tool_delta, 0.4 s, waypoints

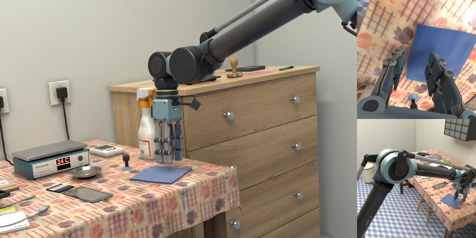R -51 328 1319, -4 100 -8, -48 -9 -87, 44. Camera 373, -1 17 99, 100 7 0

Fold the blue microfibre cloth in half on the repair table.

R500499525
